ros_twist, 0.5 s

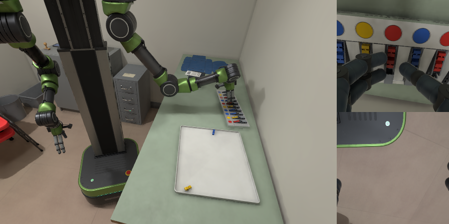R 116 -214 652, 15 3 -99, 98 9 15, 126, tips 0 -75 146, 12 74 147, -12 74 147. L 170 837 873, 7 25 -97, -96 29 0, 15, tips 0 17 146, 12 -16 147, -12 -15 146. Base. Camera 960 204 1476, -76 22 -62, 25 97 3

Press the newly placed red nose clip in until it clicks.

right_twist: {linear: {x: 0.000, y: 0.000, z: 0.000}, angular: {x: 0.00, y: 0.00, z: 0.00}}
right_gripper: {position: 0.126}
right_thumb: {thumb_x: 0.000, thumb_y: 0.000, thumb_z: 0.000}
right_index: {index_x: 0.000, index_y: 0.000, index_z: 0.000}
right_middle: {middle_x: 0.000, middle_y: 0.000, middle_z: 0.000}
left_twist: {linear: {x: -0.001, y: 0.000, z: -0.006}, angular: {x: 0.00, y: 0.00, z: 0.00}}
left_gripper: {position: 0.002}
left_thumb: {thumb_x: 0.000, thumb_y: -0.014, thumb_z: 0.000}
left_index: {index_x: 0.000, index_y: 0.011, index_z: 0.000}
left_middle: {middle_x: 0.000, middle_y: 0.010, middle_z: 0.000}
cmd_vel: {linear: {x: 0.000, y: 0.000}, angular: {z: 0.000}}
